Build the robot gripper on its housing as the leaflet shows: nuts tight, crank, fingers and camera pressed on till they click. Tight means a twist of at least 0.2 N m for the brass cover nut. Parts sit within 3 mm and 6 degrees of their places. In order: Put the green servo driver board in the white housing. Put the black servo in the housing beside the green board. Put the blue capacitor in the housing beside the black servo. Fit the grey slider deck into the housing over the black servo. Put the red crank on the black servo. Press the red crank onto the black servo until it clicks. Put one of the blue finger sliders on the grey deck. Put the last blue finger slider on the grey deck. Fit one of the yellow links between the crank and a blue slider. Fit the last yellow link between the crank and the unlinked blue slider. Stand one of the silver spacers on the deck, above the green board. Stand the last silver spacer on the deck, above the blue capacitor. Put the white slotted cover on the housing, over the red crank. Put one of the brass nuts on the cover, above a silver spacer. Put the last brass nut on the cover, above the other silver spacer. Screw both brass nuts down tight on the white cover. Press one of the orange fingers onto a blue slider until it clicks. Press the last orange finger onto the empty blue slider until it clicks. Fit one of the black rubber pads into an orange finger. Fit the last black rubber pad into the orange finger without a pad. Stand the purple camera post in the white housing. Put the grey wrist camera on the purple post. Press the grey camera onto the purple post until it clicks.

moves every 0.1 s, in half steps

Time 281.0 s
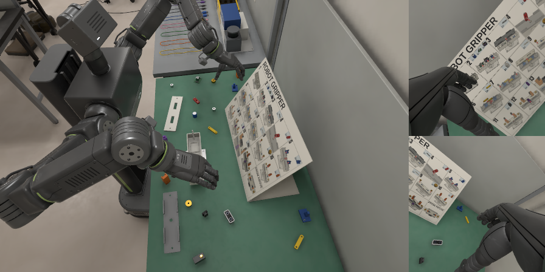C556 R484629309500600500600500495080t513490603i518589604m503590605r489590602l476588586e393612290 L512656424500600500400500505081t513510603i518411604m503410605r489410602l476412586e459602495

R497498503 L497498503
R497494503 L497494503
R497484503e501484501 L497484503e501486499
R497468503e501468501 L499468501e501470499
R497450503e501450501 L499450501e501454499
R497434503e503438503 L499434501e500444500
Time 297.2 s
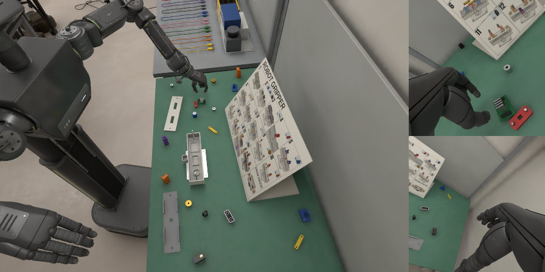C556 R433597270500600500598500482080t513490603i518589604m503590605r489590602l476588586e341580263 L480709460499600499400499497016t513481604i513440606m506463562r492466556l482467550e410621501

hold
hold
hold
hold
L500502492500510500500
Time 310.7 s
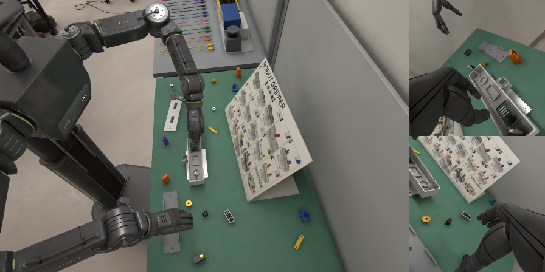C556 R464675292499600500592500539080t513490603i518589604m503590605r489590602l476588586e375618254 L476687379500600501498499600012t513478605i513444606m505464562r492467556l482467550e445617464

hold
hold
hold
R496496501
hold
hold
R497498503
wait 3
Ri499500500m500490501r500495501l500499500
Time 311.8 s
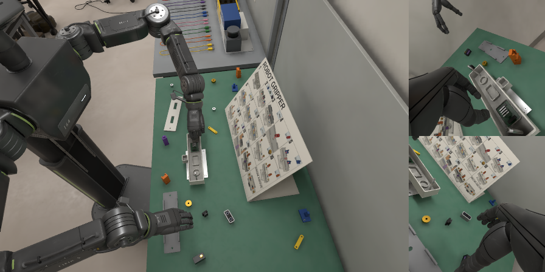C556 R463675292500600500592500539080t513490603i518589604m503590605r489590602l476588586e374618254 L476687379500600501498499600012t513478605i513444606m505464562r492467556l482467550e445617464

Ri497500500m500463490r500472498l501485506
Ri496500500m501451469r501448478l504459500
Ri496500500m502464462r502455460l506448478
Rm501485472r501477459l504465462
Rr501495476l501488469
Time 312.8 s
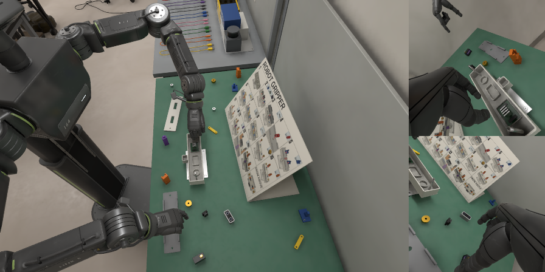C556 R464675291500600500592500539051t513495604i513579605m505537562r492534556l482533550e375618254 L476686380500600501498499600012t513478605i513444606m505464562r492467556l482467550e445617464

R549518439499496499500t500513500i500494500 L585448528500482500500e504488493
R562540426499494499500t500504500i500495500 L616444536500472500500e508486483
R566564422499490499500t501518500i502479498m500500498r500500498l500500499 L642444545499464501500e511490474
R562590426499490499500t500502500i500498500m501500500r500500499l500500501 L650454547497462500500
R552610436499490499500i500505500m500500501l500500501 L646468546499464499500
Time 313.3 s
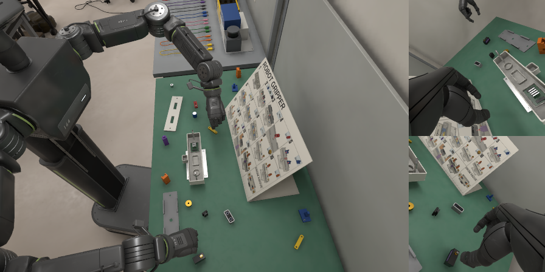C556 R475683278499600500590501543024t513512605i514561605m505537561r492534555l482533550e383622257 L497677386499600500481500598012t513478605i513444606m505464562r492467556l482467550e446615461

R539620452499490499500t499495500r500500501 L627482542499472499500
R524620467499492499500 L599492533
R511608480499494499500 L567500524
R504586490 L535502515
R500560497 L514502508501498499500
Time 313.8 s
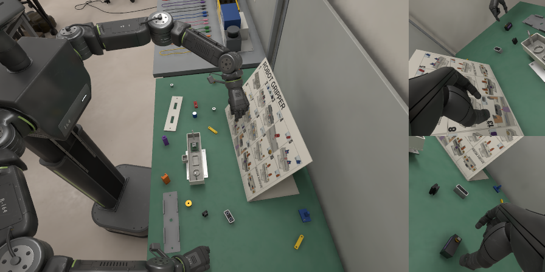C556 R481704271499600501588500548034t512507605i513571605m505537563r492534556l482533551e392634263 L516675392499600500470500595012t513478605i513444606m505464562r492467556l482467550e449619453

hold
hold
hold
R499500501
hold
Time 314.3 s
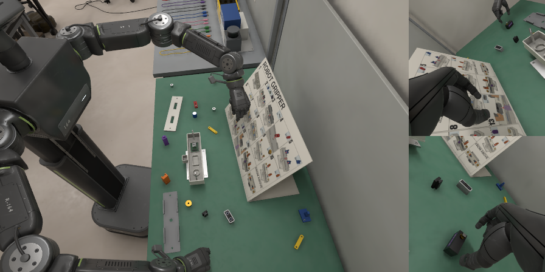C556 R481709271500600500588500548034t512507605i513571605m505537563r492534556l482533551e393636265 L517675392500600500469500595012t513478605i513444606m505464562r492467556l482467550e449619452

hold
R494514509e507502504
R493530516500500497500
R493544516
R494548511
R496542507
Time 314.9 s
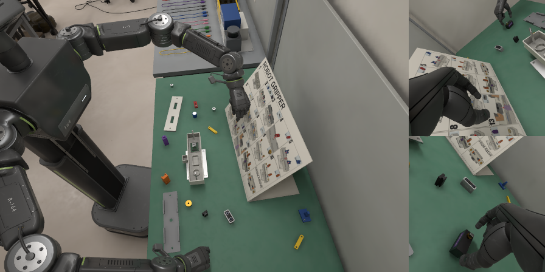C556 R480713273500600500588500548034t512507605i513571605m505537563r492534556l482533551e394638266 L517675392500600500469500595012t513478605i513444606m505464562r492467556l482467550e449619452

R496534504
R497520503
R497510503
hold
hold
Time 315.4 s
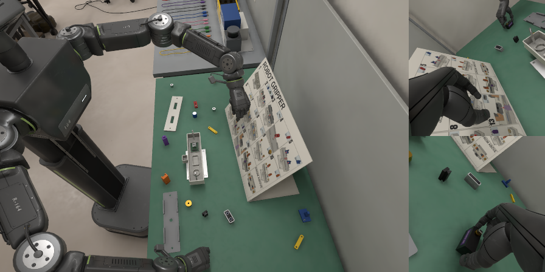C556 R480719273501600500588499548034t512507605i513571605m505537563r492534556l482533551e394641267 L517675392500600500469500595012t513478605i513444606m505464562r492467556l482467550e449619452

hold
Rt500502499i499497500
Rt500504499i499494500
Rt500505500
Rt500505500i500495500
Rt500504500i500495500
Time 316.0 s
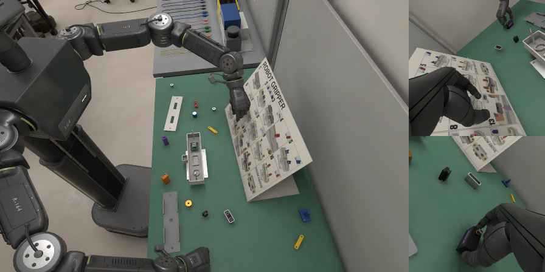C556 R480719273501600500588499548026t513512604i512565605m505537563r492534556l482533551e394641267 L517675392500600500469500595012t513478605i513444606m505464562r492467556l482467550e449619452

Rt500504500i500495500
Rt500501500i500499500
Rt500505499i501495499m500500499r500500499l500500499
Rt500509499i501491499m500500497r500500497l500500498
Rl501500498
Rt501509499i501491499m500500497r500500497l501500498
Rt501510499m500500497l501500498
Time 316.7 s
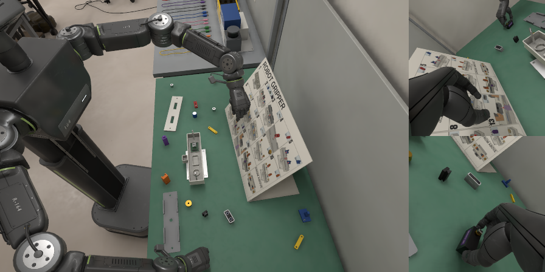C556 R480719273501600500588499548023t512514604i513563605m505537560r492534553l482533549e394641267 L517675392500600500469500595012t513478605i513444606m505464562r492467556l482467550e449619452

Rr500500498l500500498
Ri501491498m500500497r500500498l500500498
hold
R497494503m501500498r500500498l500500498
R499476507m501500498r500500498
R497454517500498500500
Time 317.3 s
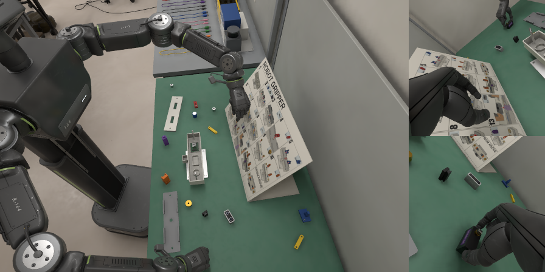C556 R480718273501600500588499548023t513514605i513563605m506537555r492533549l482533545e394641267 L517675392500600500469500595012t513478605i513444606m505464562r492467556l482467550e449619452

R496424541500490500500
R493404566500478500500m500501498r500501499l500501499e494446480
R492396599500464500500e503444486
R492398622500452500500
R489408641500442503500
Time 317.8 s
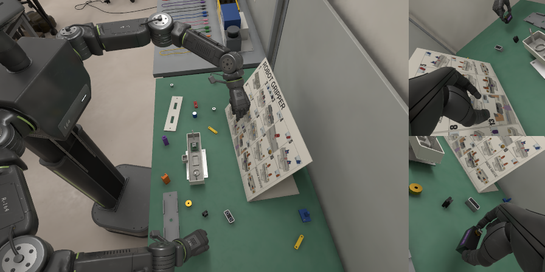C556 R480702286501600500580499560023t513514605i513563605m506538552r492534548l482534544e393632263 L517675392500600500469500595012t513478605i513444606m505464562r492467556l482467550e449619452

R488418651500434503500t501509499r499501499l500501499
R489428658500428503500
R488438663500426500500e565490542
R488448666501424501500e575494555
R487456670501426501500e579496565
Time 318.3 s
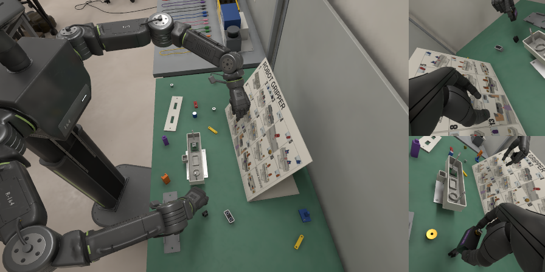C556 R478689314500600499546500589023t513514605i513562605m506538552r491535547l482535543e401628268 L517675392500600500469500595012t513478605i513444606m505464562r492467556l482467550e449619452

R488466671501428501500e584502577
R488474671500432500500e585506587
R488488671501436499500e585508599
R487504667501444499500
R487528650501458501500
